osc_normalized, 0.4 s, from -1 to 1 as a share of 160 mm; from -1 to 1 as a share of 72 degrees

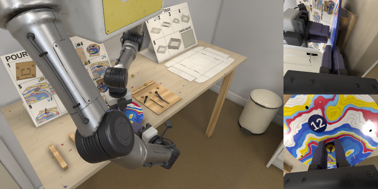R 6 -1 47, 0 0 -100, -47 -88 0, 19. L -84 19 28, 97 -22 0, 0 0 -100, 4. Base. Camera -399 448 624, 43 -65 -63, -83 -56 1

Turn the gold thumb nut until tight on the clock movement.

[-0.005, 0.000, -0.001, 0.001, 0.001, -0.368, 1.00, 0.000, 0.000, 0.000, 0.000, 0.000, 0.000, 1.00, 0.000, 0.000, 0.000]
